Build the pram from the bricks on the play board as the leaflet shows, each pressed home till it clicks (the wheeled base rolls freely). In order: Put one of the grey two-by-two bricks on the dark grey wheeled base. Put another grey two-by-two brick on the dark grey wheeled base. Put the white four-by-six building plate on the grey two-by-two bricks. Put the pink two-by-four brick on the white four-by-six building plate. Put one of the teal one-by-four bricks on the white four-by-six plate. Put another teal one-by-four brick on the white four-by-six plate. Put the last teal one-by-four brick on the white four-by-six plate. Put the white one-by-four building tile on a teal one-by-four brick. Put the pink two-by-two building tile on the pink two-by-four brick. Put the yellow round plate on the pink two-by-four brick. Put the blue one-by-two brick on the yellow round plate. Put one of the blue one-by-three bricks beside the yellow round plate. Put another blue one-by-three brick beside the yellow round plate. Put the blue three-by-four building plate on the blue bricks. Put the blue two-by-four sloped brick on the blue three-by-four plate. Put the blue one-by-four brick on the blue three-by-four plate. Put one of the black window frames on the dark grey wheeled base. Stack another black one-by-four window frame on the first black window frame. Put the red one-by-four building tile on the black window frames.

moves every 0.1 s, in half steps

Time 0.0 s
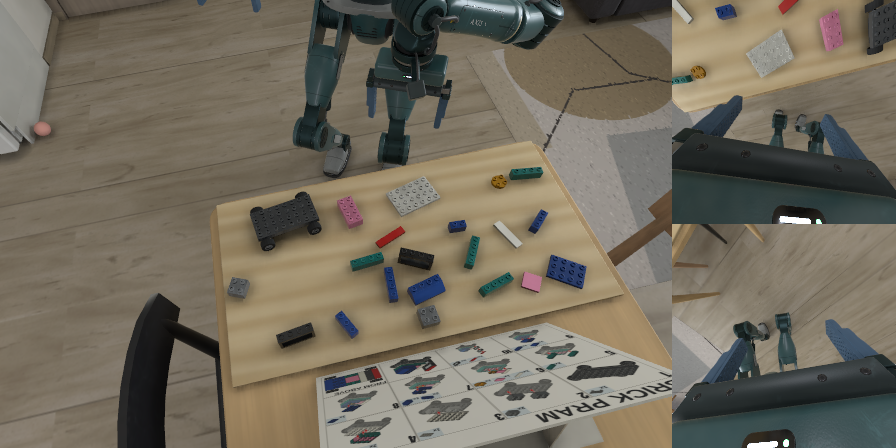C559 R438624453500600500404500527110e385602494 L523643390500600499404501527110e581619426

hold
R500496500 L500496500
R500482500e500482500 L500482500e500482500
R500466500e500466500 L500466500e500466500
R500452500e500454500 L500452500e500454500
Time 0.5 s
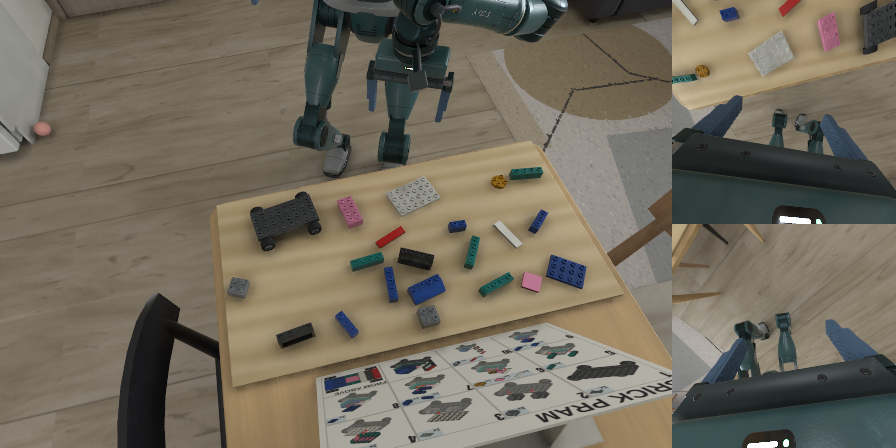C559 R438618453500600500404500527110e385598494 L523638390500600499404501527110e581615426

R500448500e501454497 L500448500e497452499
R500448500e501452497 L500448500e497452499
R500454500e500454500 L500454500e500454500
R500458500e500456500 L500458500e500456500
R500458500e500456500 L500458500e500456500
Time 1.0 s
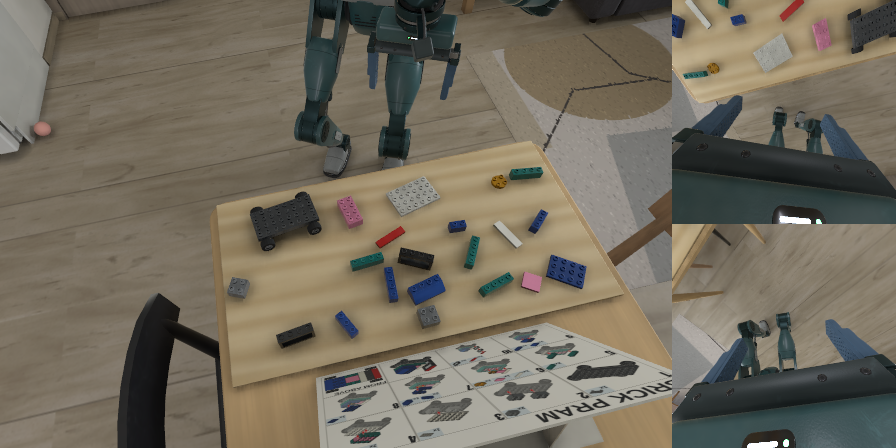C559 R438605453500600500404500527110e385586493 L523625390500600499404501527110e581603426

R500462500e499458503 L500462500e503458501
R500476500e497468503 L500476500e503470501
hold
hold
L500500500
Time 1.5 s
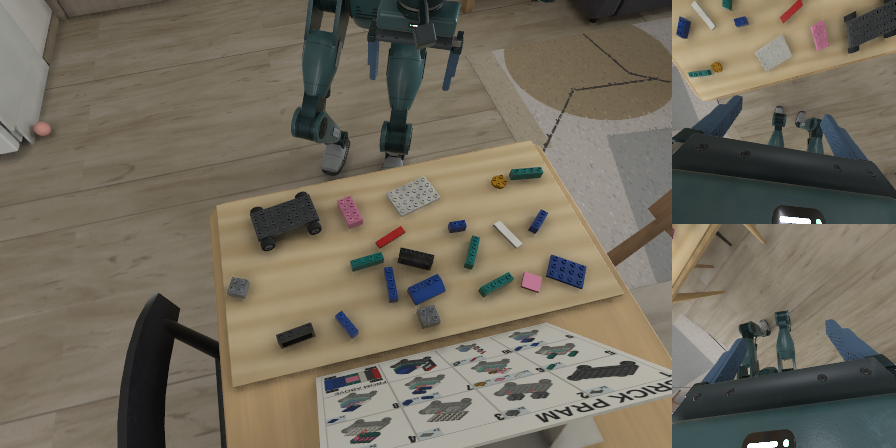C559 R438602453500600500404500527110e385580494 L523621390500600499404501527110e581597426

hold
hold
R500498500 B502499501
B508496506
B518490513
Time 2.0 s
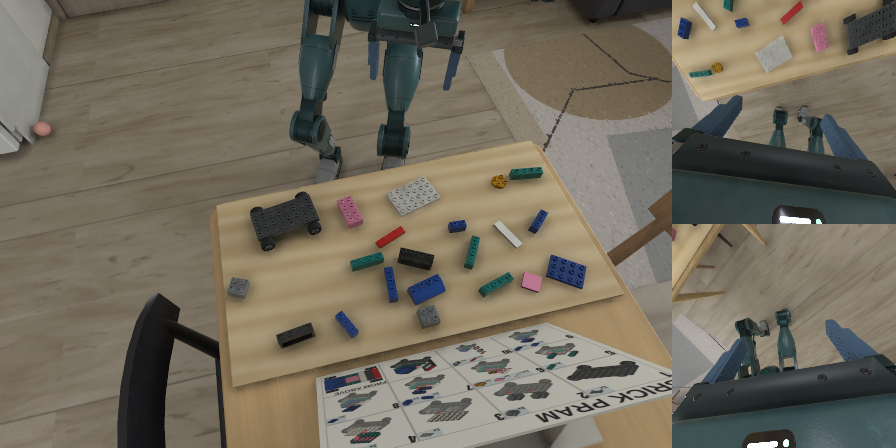C559 R438601451500600500403500526110e384579492 L523620389500600499403501526110e581596426

B529484521
B538479527
B546476533
B553473538
B557471541
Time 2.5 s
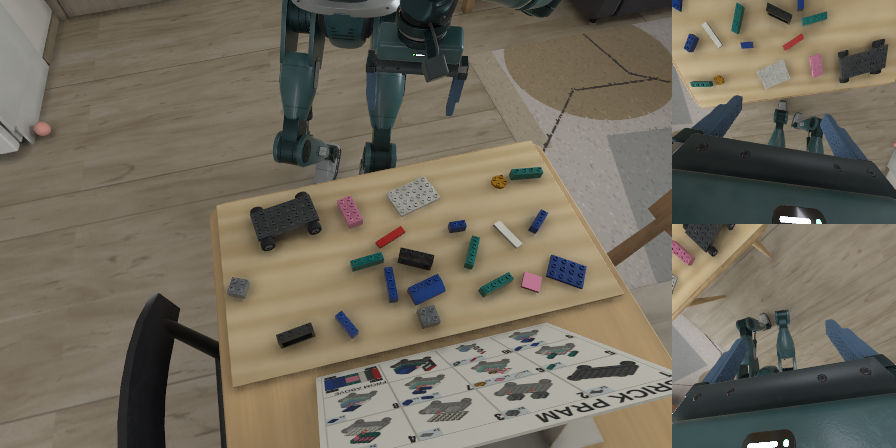C559 R430601427500600500401500516110e373579461 L522620374500600499401501516110e575596416

B558470542
B558469542
B555471540
B550474536
B545477533
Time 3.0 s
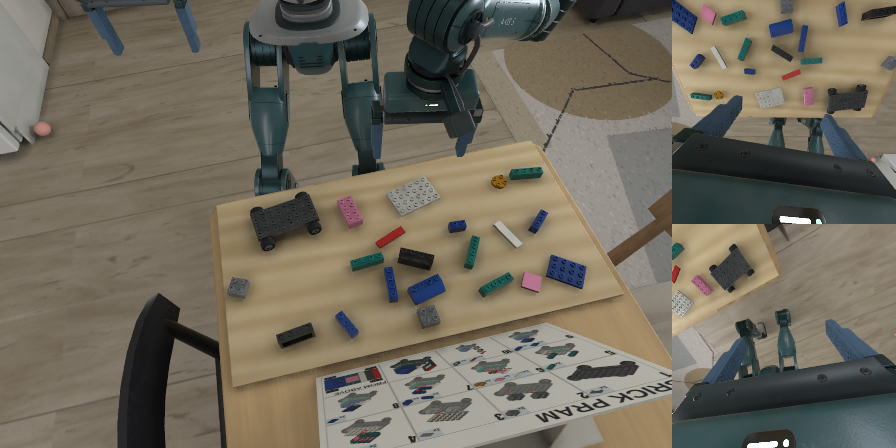C559 R424601387500600500400500500110e362579415 L523621349501600499400501500110e569596401

B536481526
B527485520
B516491512
hold
B501500501
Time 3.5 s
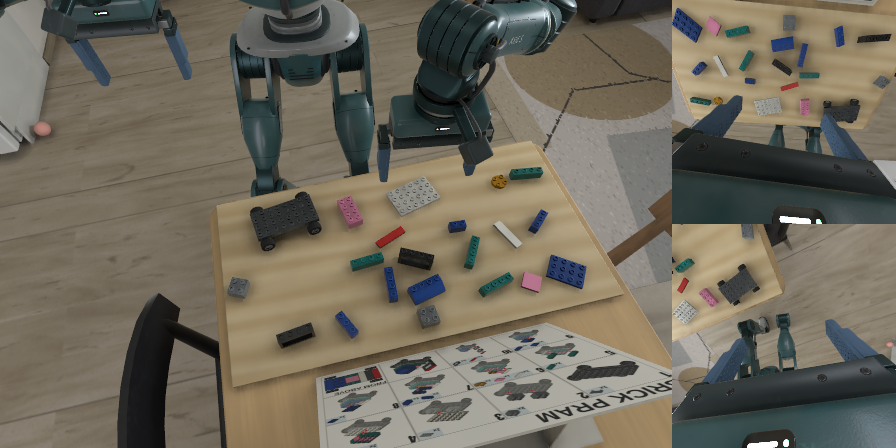C559 R424601374500600500400500495110e360579396 L525621342501600499400501494110e568596395

B500500501
B502498502
B503498502
B505497502
B505497503
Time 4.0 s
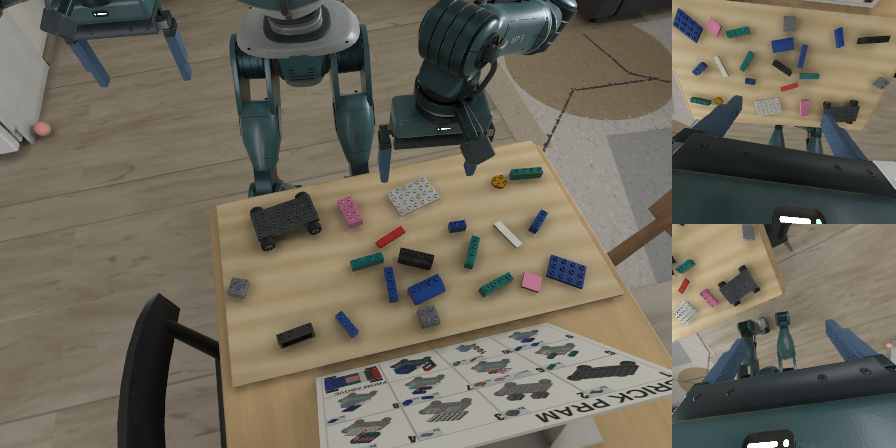C559 R424601373500600500400500494110e360579394 L525620342501600499400501494110e567596395

B506497504
B506497505
B507496505
B507496505
B508496505
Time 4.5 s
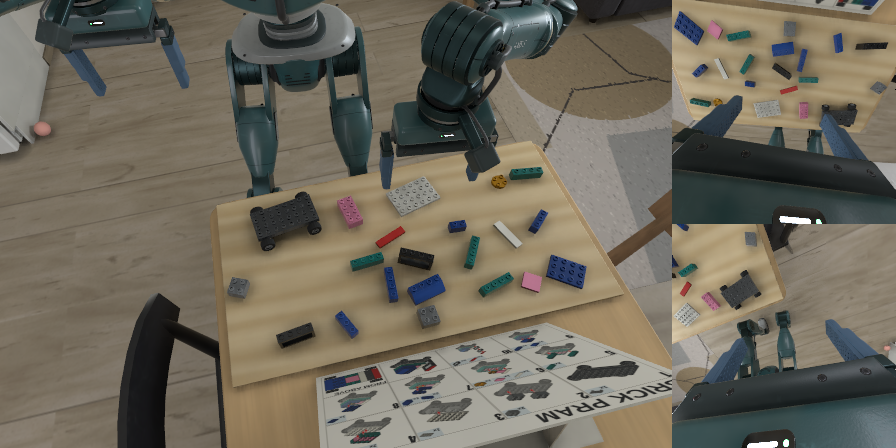C559 R424601368500600500400500492110e360579389 L525620339501600499400501492110e567596393

B508496506
B508495507
B509495507
B509495507
B509495507
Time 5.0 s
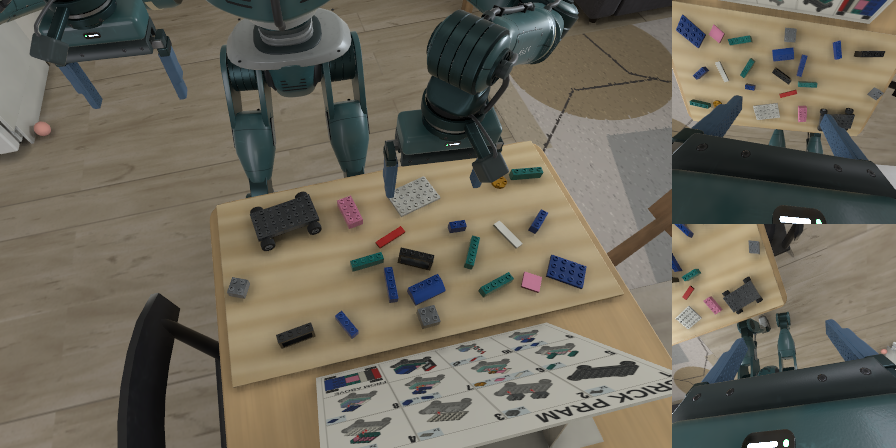C559 R424601362500600500401500490110e359579381 L526620335501600499401501489110e567596390

B509494507
B510494507
B510494507
B510495507
B509495506
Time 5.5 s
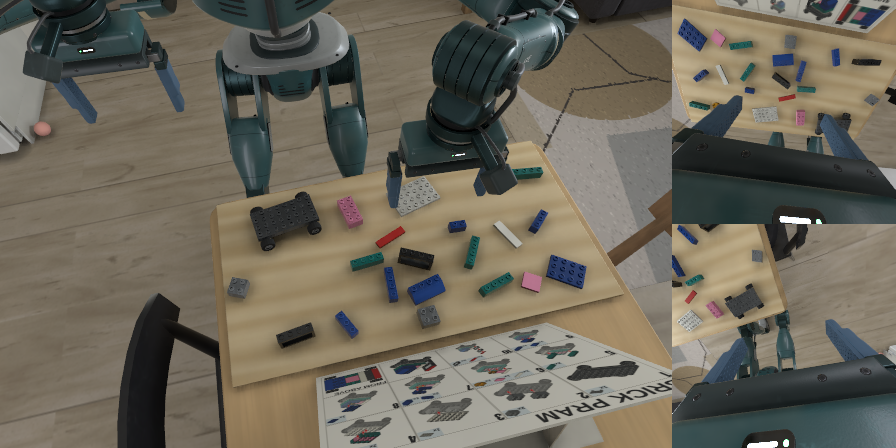C559 R424601356500600500401500487110e359579373 L527620331501600499401501487110e566596388

B509495506
B509495507
B508496506
B508496506
B507496505
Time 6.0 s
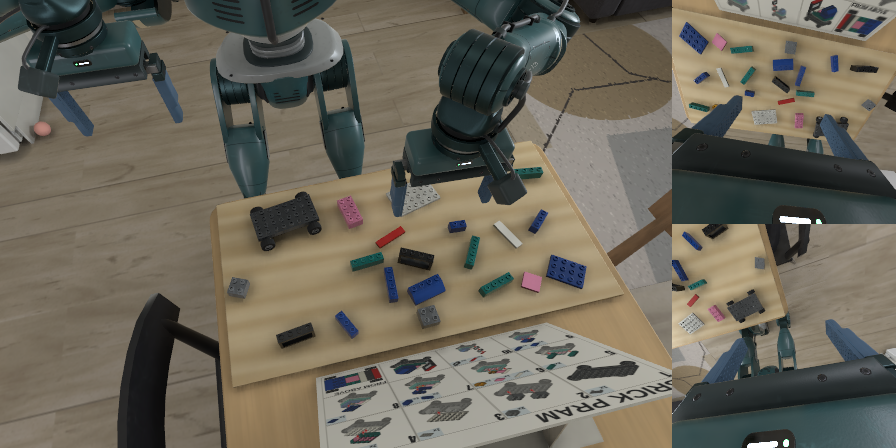C559 R425601351500600500401500485110e359579366 L528620328501600499401501485110e566596385

B507496505
B506496505
B506496505
B505497504
B504498503
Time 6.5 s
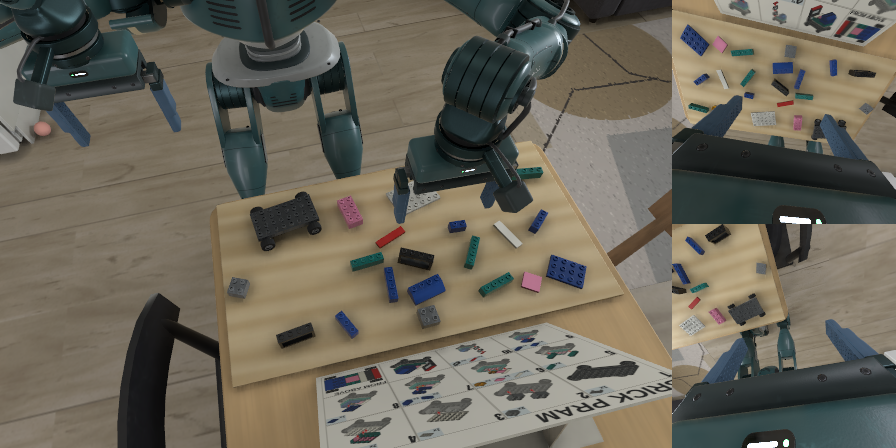C559 R425601347500600500401500483110e359579361 L529620326501600499401501483110e565596384

B503498502
B503499501
B502499501
hold
hold
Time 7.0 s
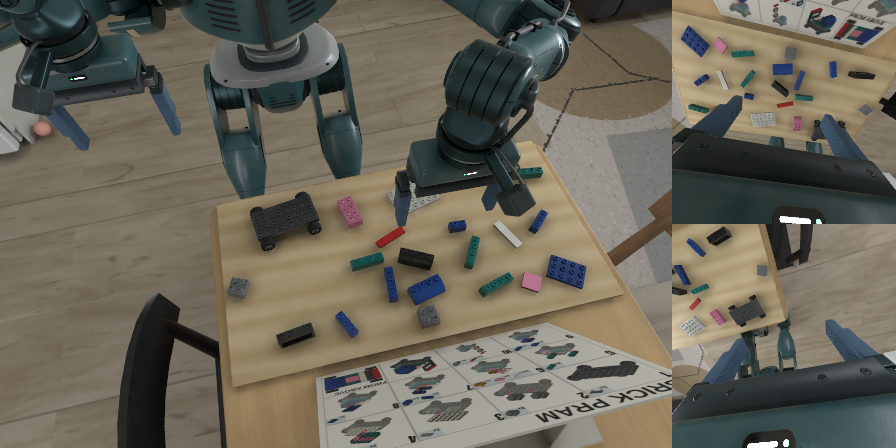C559 R425601345500600500402500483110e359579359 L529620325501600499402501483110e565596383

hold
hold
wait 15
R503514489500504500460e497496503 L502522493500500500460e503500503
R505530475500508500460e494492506 L501546485500500500460e506498506
R508548460500516500460e494488506 L504572473500498500460e506500504
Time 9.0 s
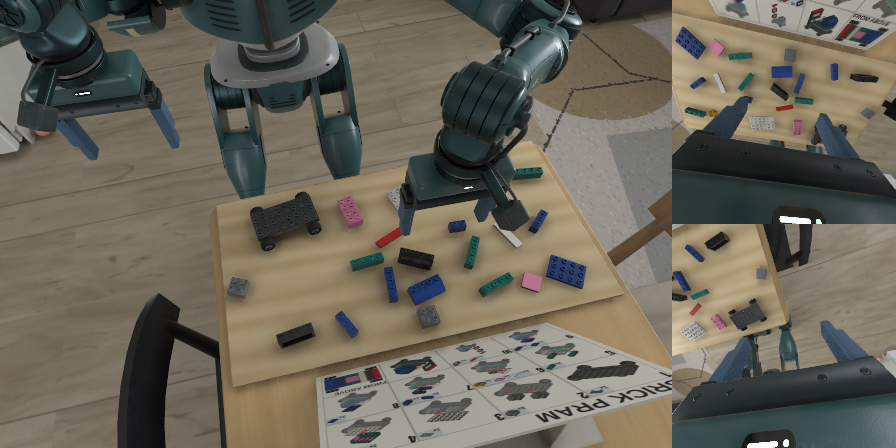C559 R426605342500600500401500487093e359579360 L529627323501600499402501483091e566596383

R510560446500526500460e499486504 L505588465500496500460e493514498
R509566438500532500465e505498496 L507600462500496500467e487530492
R507568439499534498500 L504604461
R509570442500532500500 L504606461498498501500
R509566444498530501500 L505608463500496500500
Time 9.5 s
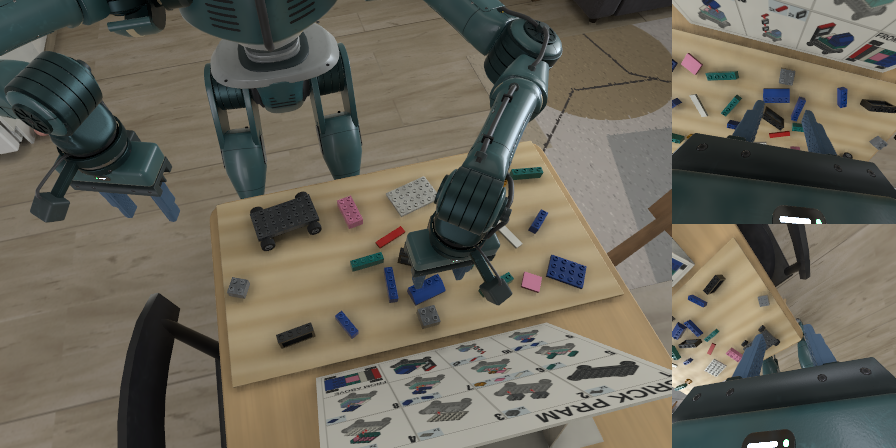C559 R427621328500600501401500513054e361580358 L530651314501600500402501480054e562604381

R508554455498522501500 L506608468
R505538469497512499500 L505602475498498501500
R503520484 L503584484
L501560491
R500500500500500500500 L501530496
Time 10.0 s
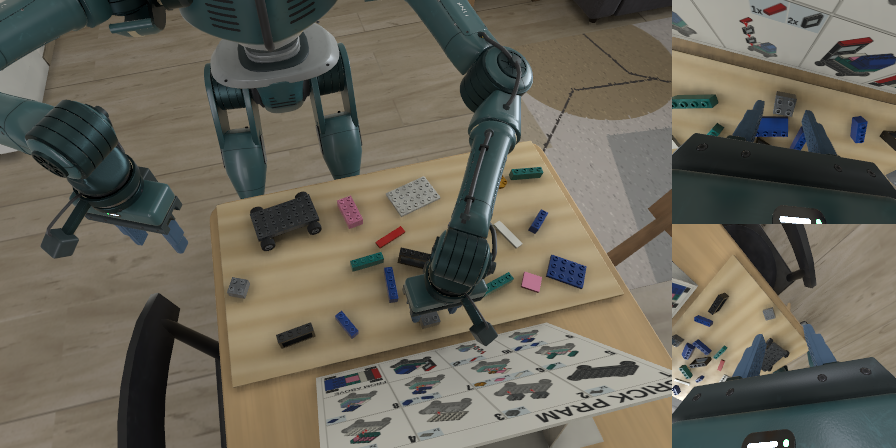C559 R429630321500600500403500523054e363584356 L531676308500600500402500478054e554613379

L500510500
hold
hold
hold
L498508501500496500500
L497516503500492500500
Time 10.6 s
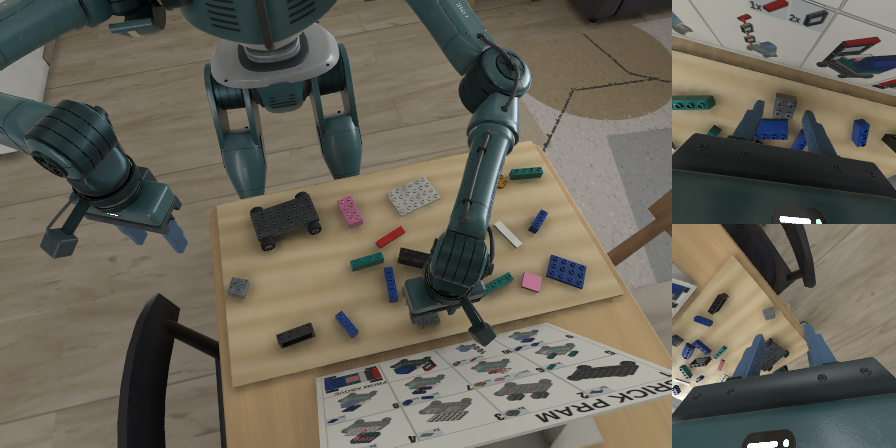C559 R429630321500600500403500523054e363584356 L531677308500600499403500477054e554614379

L497526505
L499532503
L500526500
L500512500
L500504500
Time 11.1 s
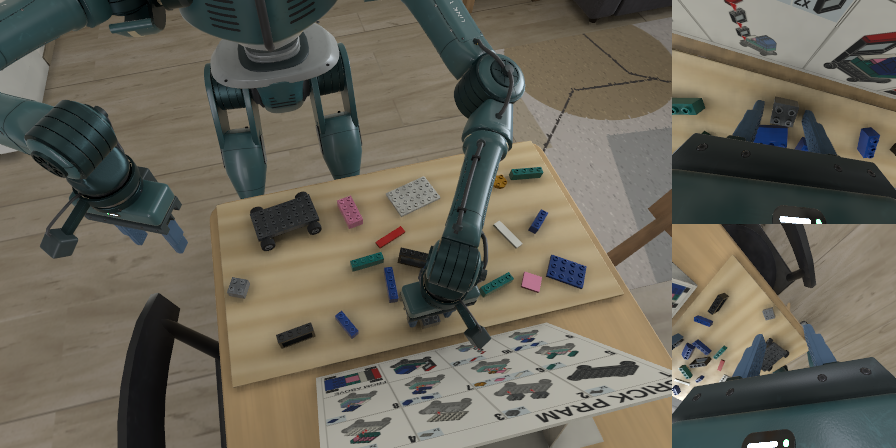C559 R429630321500600500403500523054e363584356 L531683309500600499403500475054e553617380

hold
L500500500500500500465
hold
hold
hold
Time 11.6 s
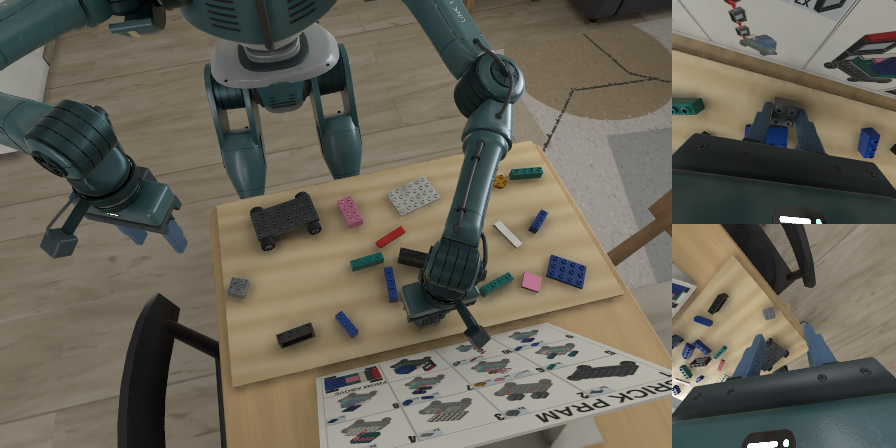C559 R429630321500600500403500523054e363584356 L531683309500600499403500475031e553617380

hold
hold
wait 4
L500484500
L499462503
L492434507
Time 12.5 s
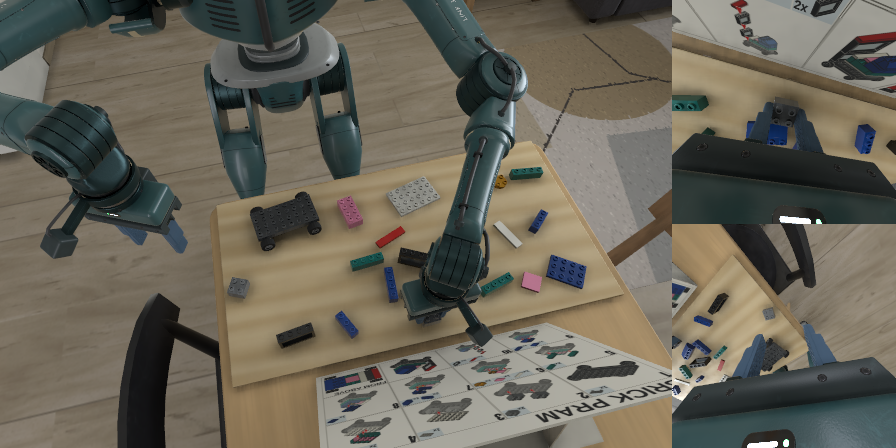C559 R429630321500600500403500523054e363584356 L531679309500600499403500475030e554616380

L482418516500498500500
L468418531
L452434547502498499500
L438462560502498499500e519494513
L429484567e512504511
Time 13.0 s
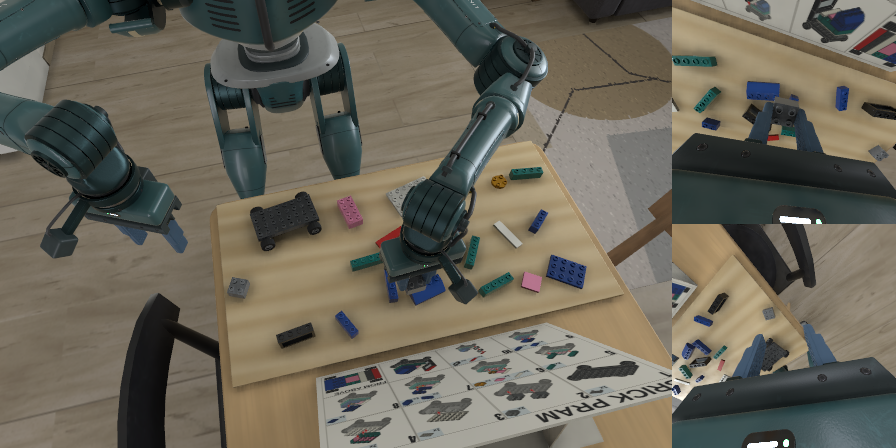C559 R429630321500600500403500523054e363584356 L521661319501600499404501473030e560611382

L426500570503496501500e505514509
L424508571
L427512572502496499500
L428512574
L428510574501498502500
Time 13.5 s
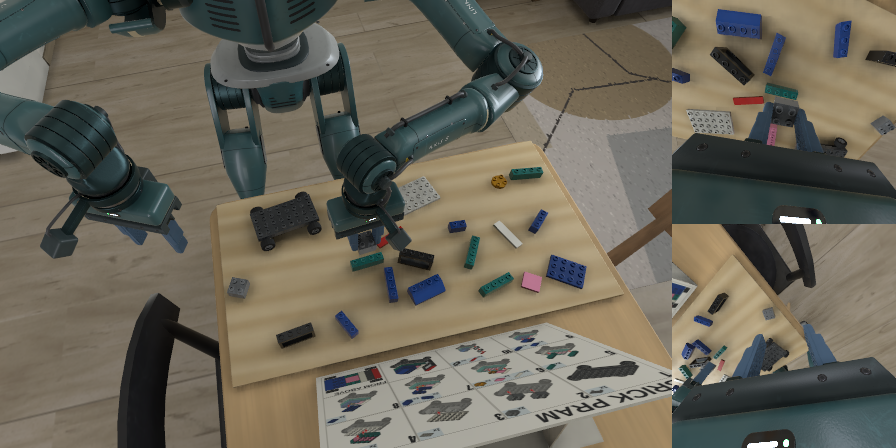C559 R429630321500600500403500523054e363584356 L501662338502600499405501470030e560616384

L428508574501498502500
L427510572500496500500
L427512572
L429518567e463522489
L435526564501498502500e461524492
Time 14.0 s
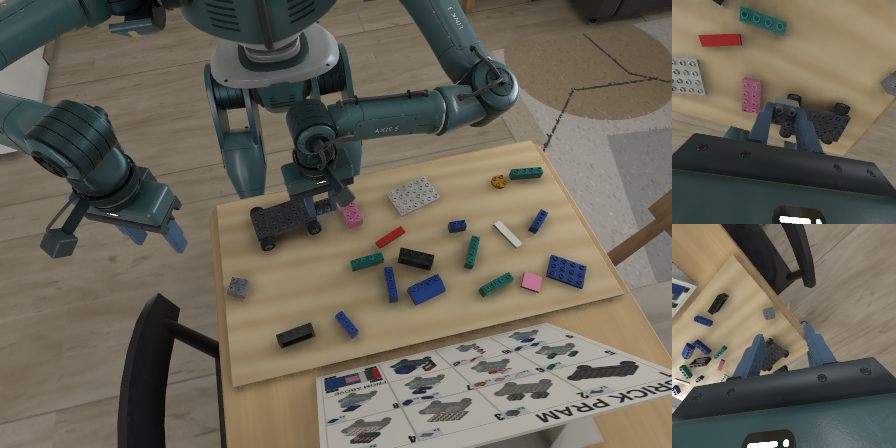C559 R429630321500600500403500523054e363584356 L482666357501600499405501468030e552623382

L452532545
L474534523
L490526509
L499516503
hold
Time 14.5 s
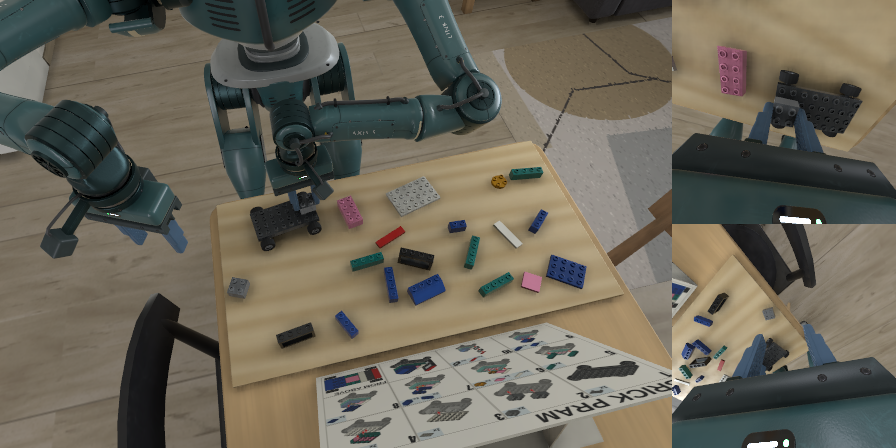C559 R429630321500600500403500523054e363584356 L475672364501600499406500467030e548628382

L500504500
hold
hold
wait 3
L500502500500498500500
L499504503500494500500
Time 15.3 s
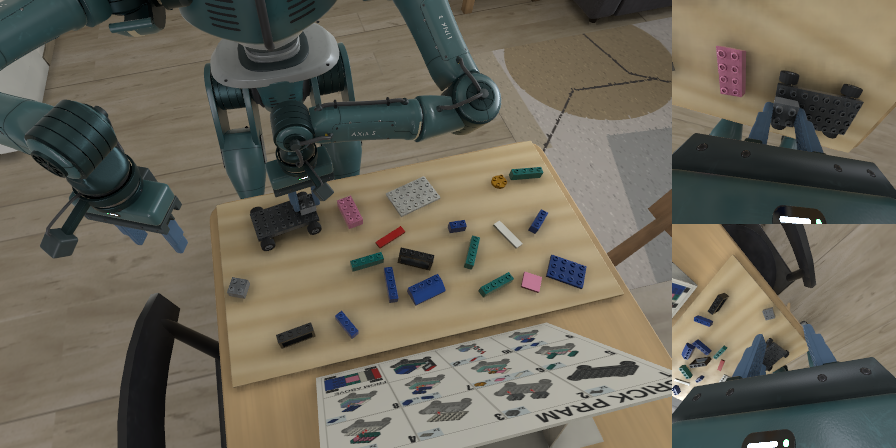C559 R429630321500600500403500523054e363584356 L475673364501600499406500467030e548628383

L499504503
L498506501
L498508501
L501510502
hold
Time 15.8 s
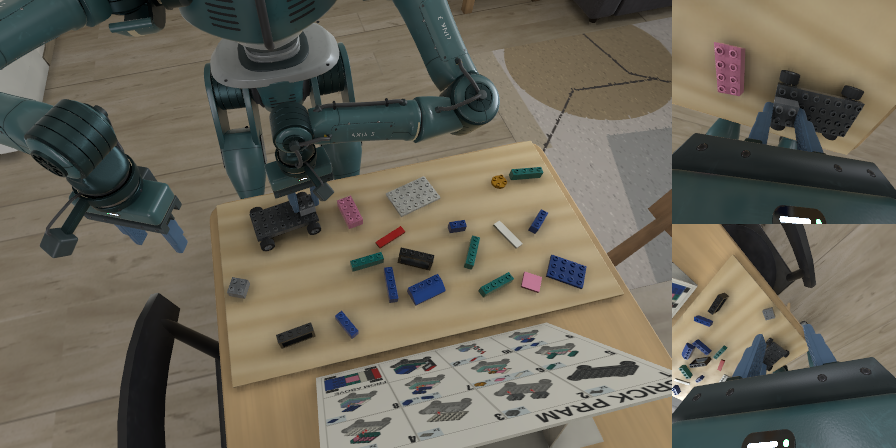C559 R429630321500600500403500523054e363584356 L475674364500600499406500465030e547629383

hold
hold
hold
hold
L503514501
L502518499
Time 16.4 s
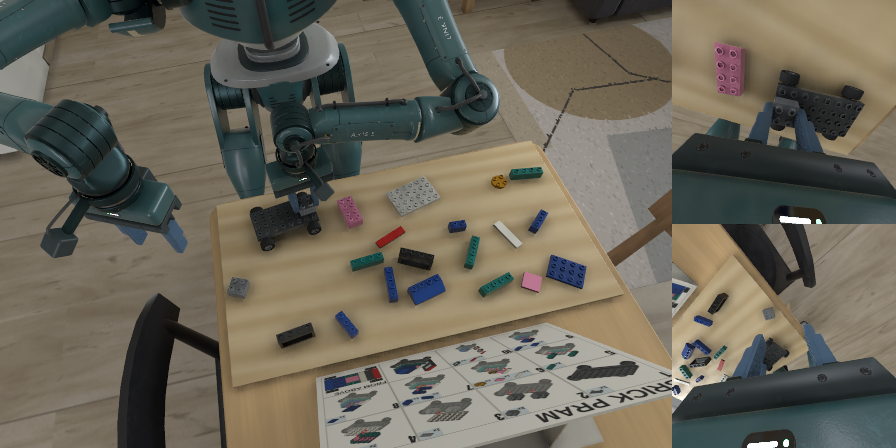C559 R429630321500600500403500523054e363584356 L475674364500600499406500465030e547629383

L502518499
L502518499
L503518501
hold
hold
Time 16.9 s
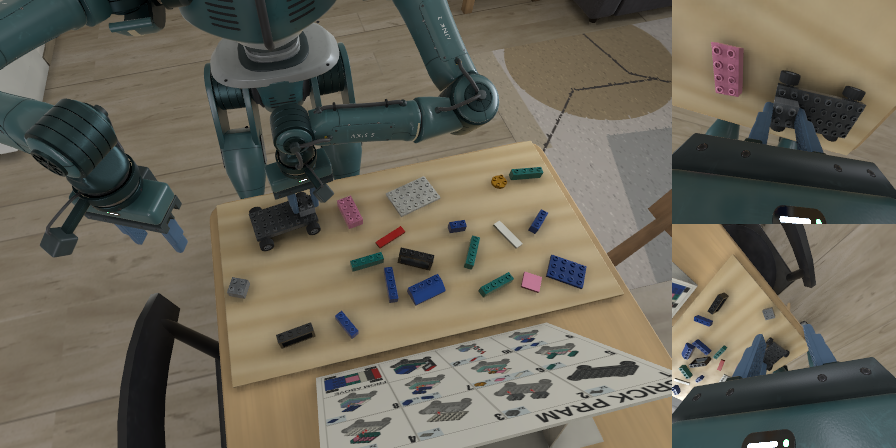C559 R429630321500600500403500523054e363584356 L475675364500600499406500465030e547629383

L504510501
L504504501
L503500501
L503500501502500499514
L500500500500500500513
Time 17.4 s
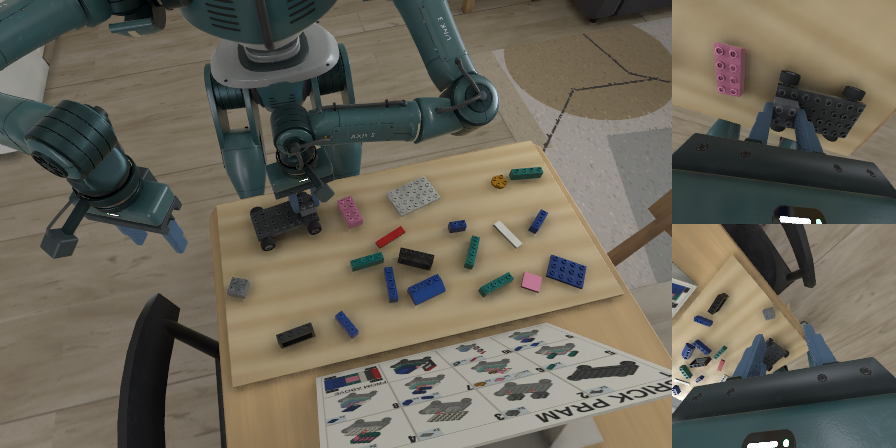C559 R429630321500600500403500523054e363584356 L475675364501600500406500465033e547629383

hold
hold
R503504501 L500496500
R506518500 L501480502
R511534501 L505460503e504478488
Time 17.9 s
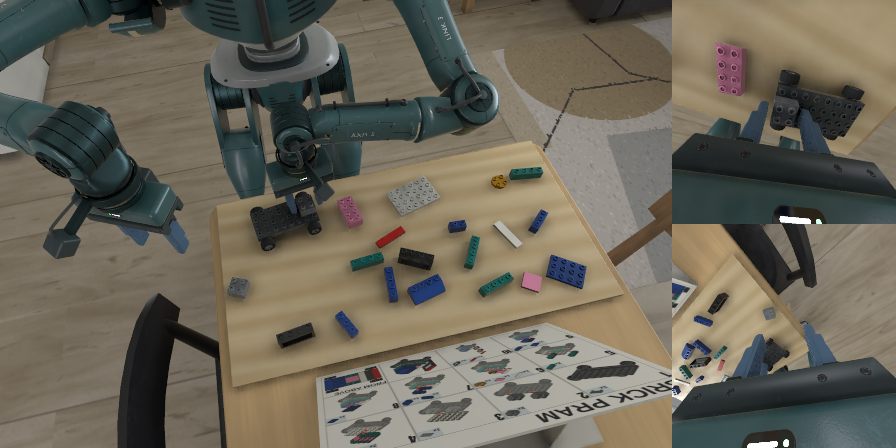C559 R429631321500600500403500523054e363584356 L475673365501600499406500465043e547628383

R520556504 L525446506e525450486
R527572506 L550442511502498499540e551446500
R531584505 L576464515502496499540e571468529
R530588503 L596490517500494500540e585482554
R529590505 L605502518500494500540
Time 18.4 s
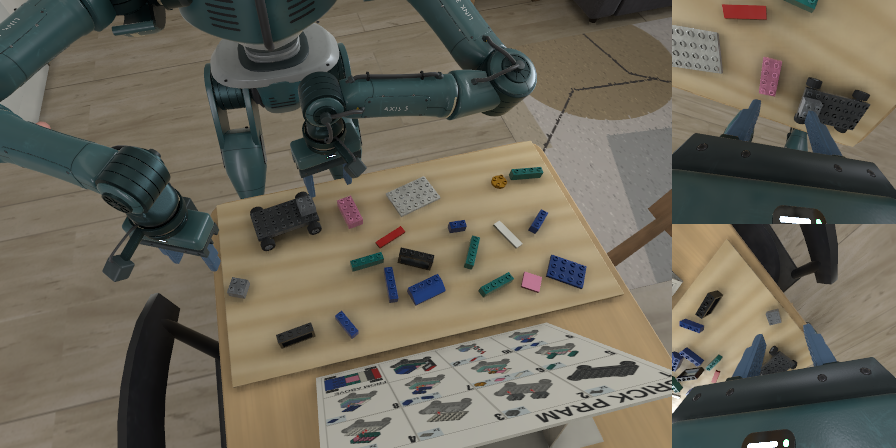C559 R436651322500600500403500523054e368592353 L490663367501600499407500462067e562619387

R528588510 L605502518500494500540
R528588508 L603502519502494499534
R525588506 L604504521502494499500
R518570505 L601504519500494500500
R511546501 L597502519
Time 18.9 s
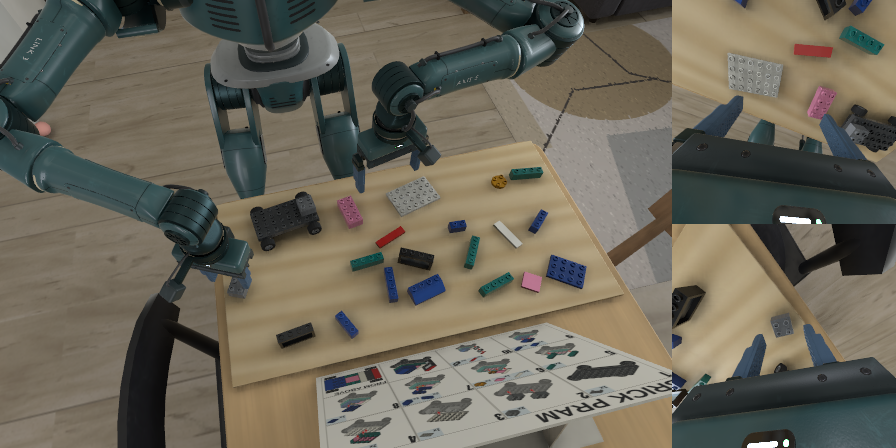C559 R442672324500600500403500523054e375603351 L515663372500600500409500458108e583612410

R504522501 L579500516499498498500
R500508500 L554500512501498497500
L527500504
L509500501
hold
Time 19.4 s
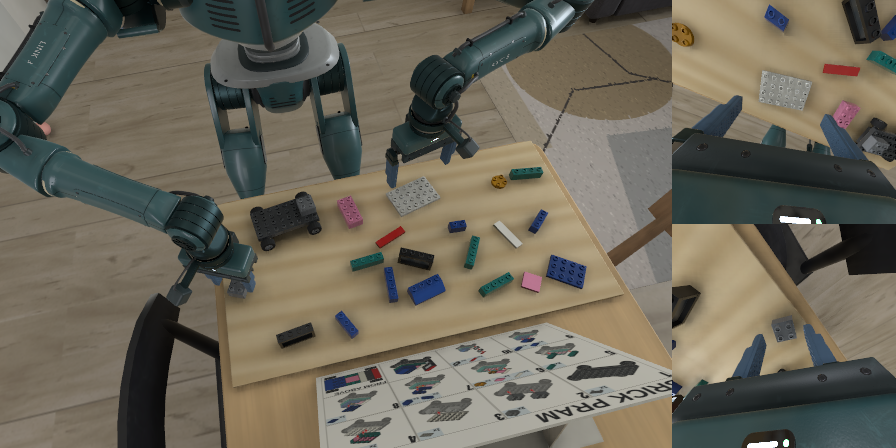C559 R443676324500600500403500523054e376605351 L531663375501600500410501456110e589608422

hold
R500506500500496500500 L500500500
R499516503500494500500e502500499
R499528503
R501530502500498500500
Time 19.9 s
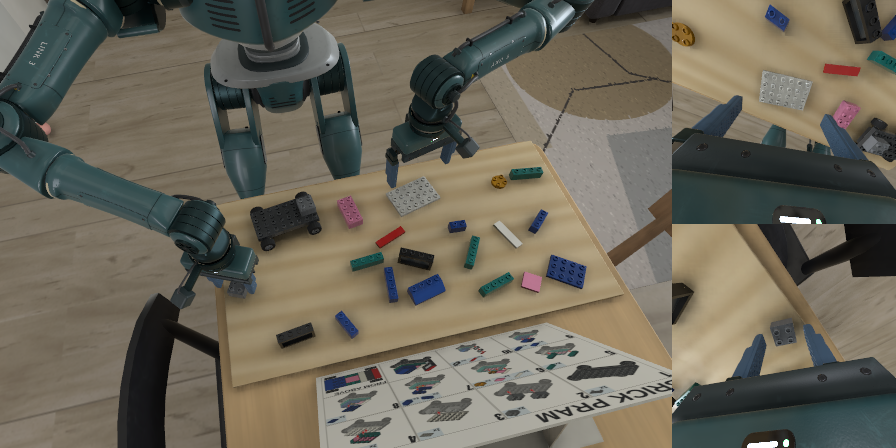C559 R443679324500600500402500521054e376605351 L531663375501600500410501456110e589608422

R501524502
R500512500
R497506499
hold
R500500500
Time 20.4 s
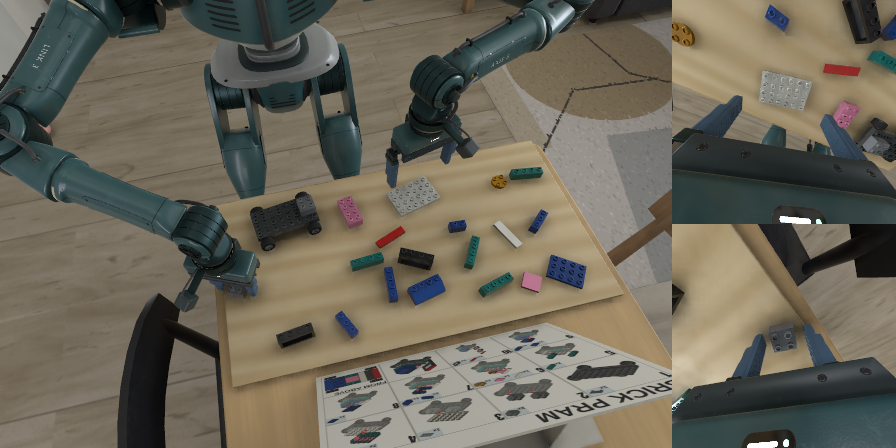C559 R443683324500600500402500520054e376607351 L531663375501600500410501456110e589608422

R500500500500500500466
hold
R500500500
hold
hold
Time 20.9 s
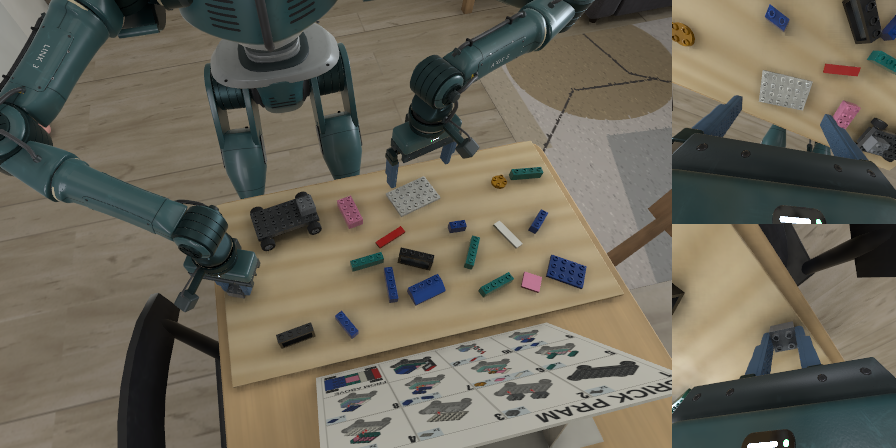C559 R443683324500600500402500520031e376607351 L531663375501600500410501456110e589608422

hold
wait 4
R501478504
R507454515500498500500
R519438538500482500500
R532438565500466500500
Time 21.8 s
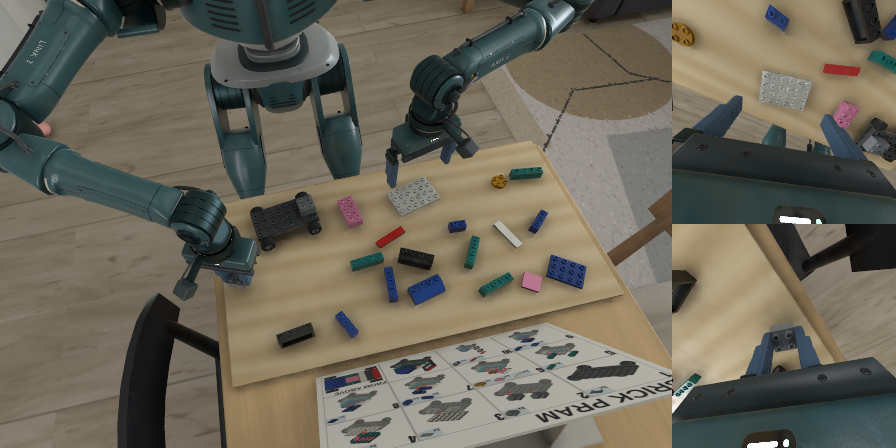C559 R445675328500600500401500515031e375603351 L531663375501600500410501456110e589608422

R540452584500456500500
R544470591503454501500
R546486596503452501500
R544500595500454500500
R533516574500466500500
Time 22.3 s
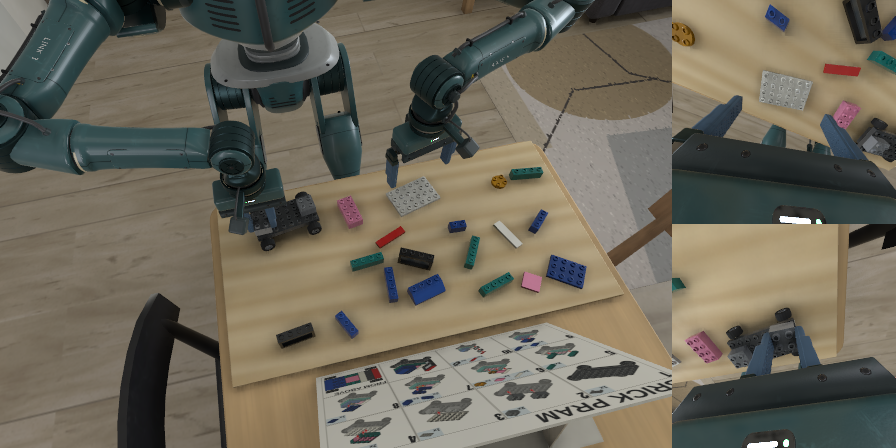C559 R456668351500600500404500474031e383601348 L531663375501600500410501456110e589608422

R521528546502480499500
R511526520502492499500
R504516505
R500508500
R500504500
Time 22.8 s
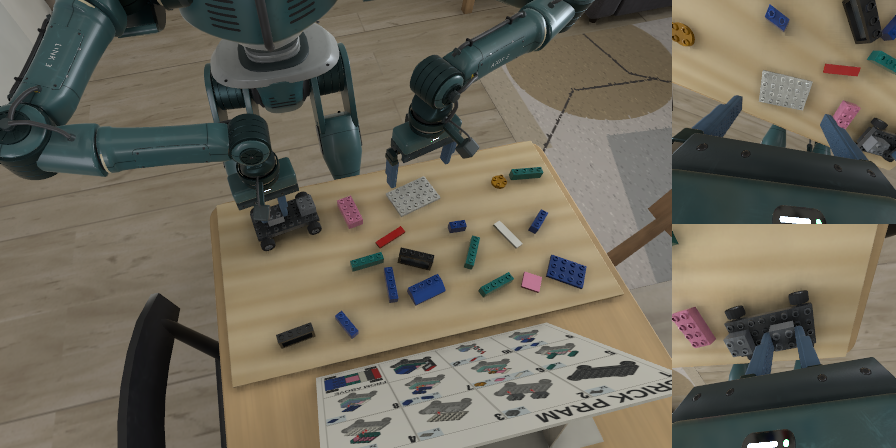C559 R459673358500600500406500465031e386604348 L531663375501600500410501456110e589608422

hold
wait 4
R503502501
R504502505
hold
hold
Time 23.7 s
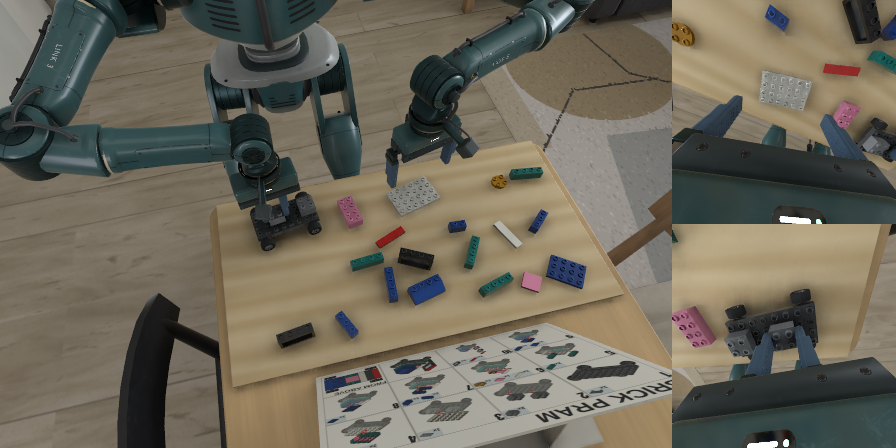C559 R460673358500600500406500465031e387605348 L531663375501600500410501456110e589608422

R500502500
R500506500
R500508500
R500510500
hold
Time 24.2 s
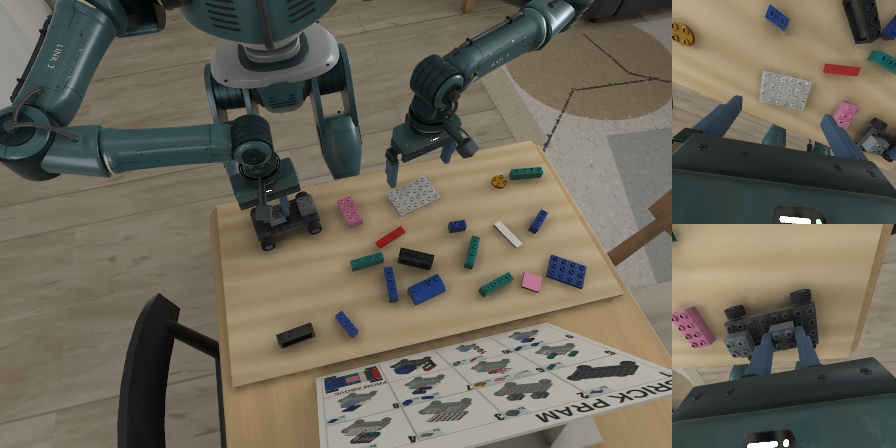C559 R460674358500600500406500465031e387605348 L531663375501600500410501456110e589608422

hold
hold
hold
hold
R499510498
R499514498
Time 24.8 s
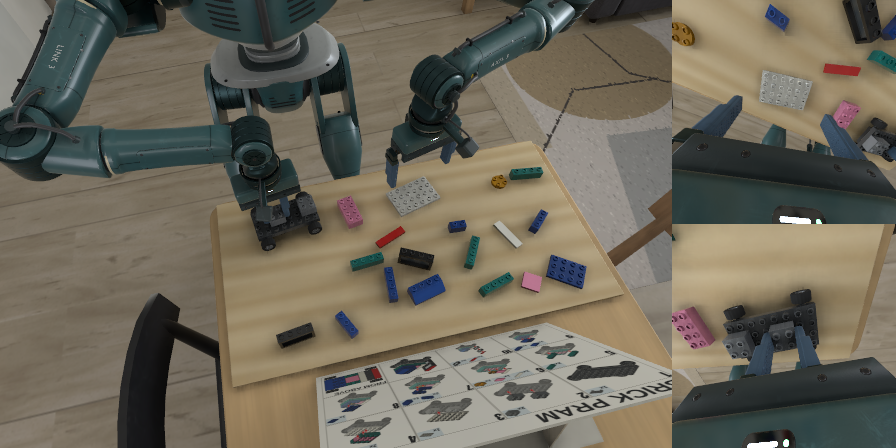C559 R460674358500600500406500465031e387606348 L531663375501600500410501456110e589608422

R499516498
R499516498
hold
R497518499
hold
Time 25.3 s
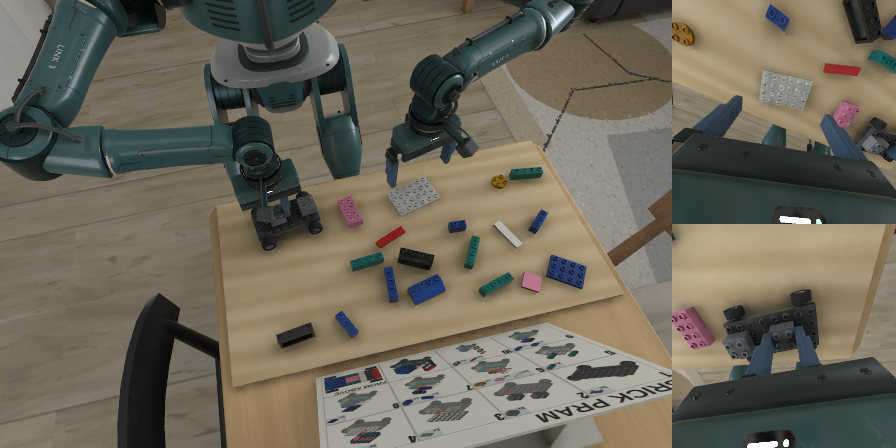C559 R460675358500600500406500465031e387606348 L531663375501600500410501456110e589608422

hold
R497510499
R498504501
R498500501
R498500501500500500514
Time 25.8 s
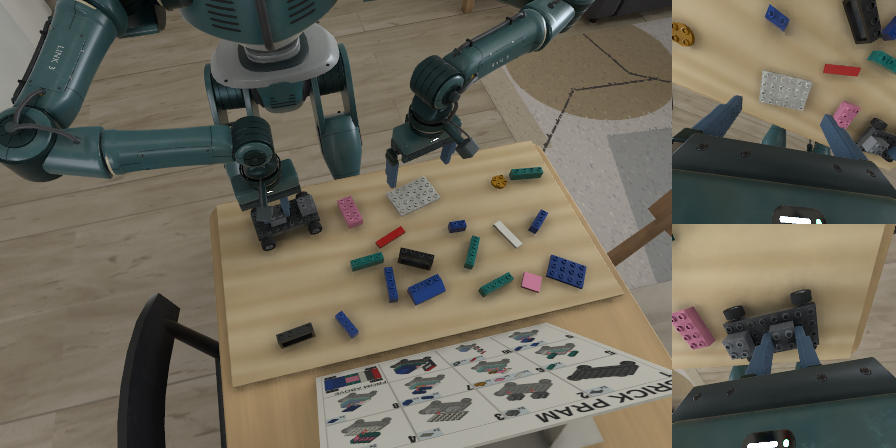C559 R460674358500600500406500465031e387606348 L531663375501600500410501456110e589608422

R500500500500500500513
hold
hold
R499496498 L500504500
R497482499 L500516500
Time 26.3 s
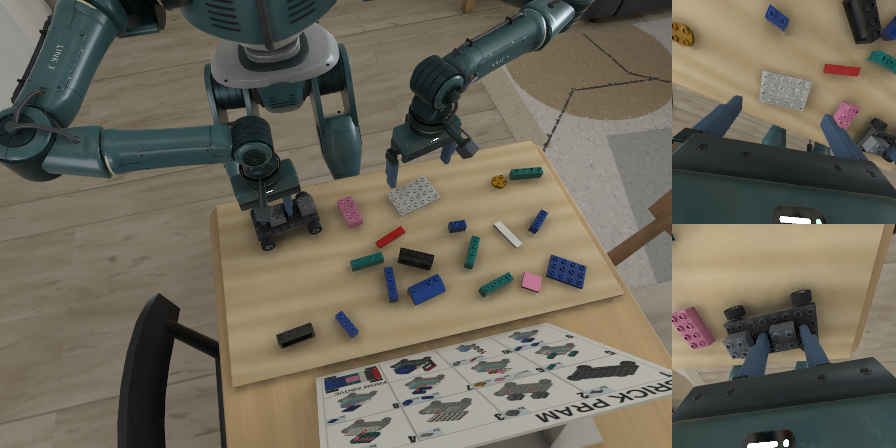C559 R460674358500600500406500465044e387606348 L531664375501600500410501456110e589608422

R495462497 L502534499
R484436495500502500500 L501552497
R469420495500504500500 L501564497
R451416493500506500500 L500558500e499512503
R436424490500508500507 L500542500
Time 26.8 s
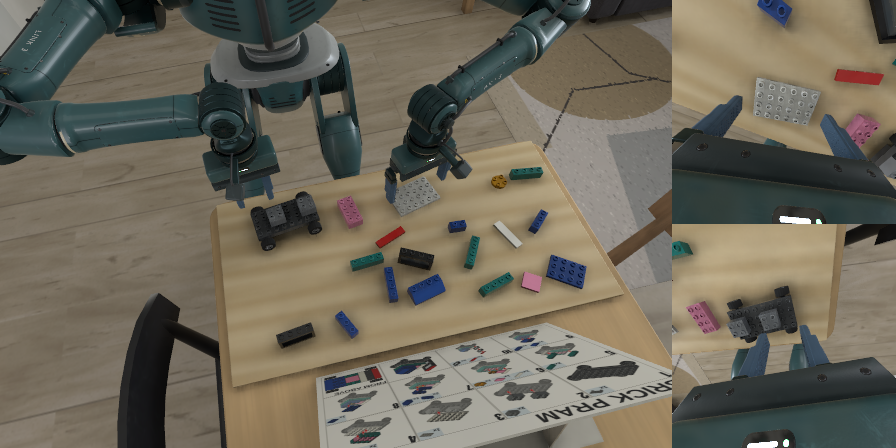C559 R452655357501600500405500468044e379596349 L531677375501600500410501456110e588612422

R422436488500510500500 L500520500498500501500
R413444486501510502500e414464539
R411450485501510502500e413468550 L500500500
R411454485501512502500e415474555
R409454486501512502500 L500500500
